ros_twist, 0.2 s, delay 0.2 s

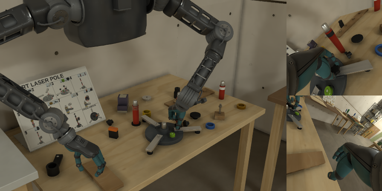R 300 -308 122, 0 0 -100, 75 67 0, 48, tips 15 15 124, 21 78 126, 4 78 125, -12 79 121. L 204 220 51, 0 0 -100, 96 -28 1, 7, tips 1 -31 124, 29 -61 125, 7 -45 70, -10 -42 62. Base. Camera 1099 -698 805, -71 56 -42, 63 78 -2

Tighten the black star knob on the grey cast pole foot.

right_twist: {linear: {x: 0.000, y: 0.000, z: 0.000}, angular: {x: 0.00, y: 0.00, z: 0.00}}
right_gripper: {position: 0.048}
right_thumb: {thumb_x: 0.000, thumb_y: 0.000, thumb_z: 0.000}
right_index: {index_x: 0.000, index_y: 0.000, index_z: 0.000}
right_middle: {middle_x: 0.000, middle_y: 0.000, middle_z: 0.000}
right_ring: {ring_x: 0.000, ring_y: 0.000, ring_z: 0.000}
left_twist: {linear: {x: -0.001, y: 0.000, z: -0.003}, angular: {x: 0.00, y: 0.00, z: 0.00}}
left_gripper: {position: 0.010}
left_thumb: {thumb_x: 0.002, thumb_y: 0.016, thumb_z: 0.000}
left_index: {index_x: 0.002, index_y: -0.018, index_z: 0.001}
left_middle: {middle_x: 0.000, middle_y: 0.000, middle_z: 0.000}
left_ring: {ring_x: 0.000, ring_y: 0.000, ring_z: 0.000}
cmd_vel: {linear: {x: 0.000, y: 0.000}, angular: {z: 0.00}}
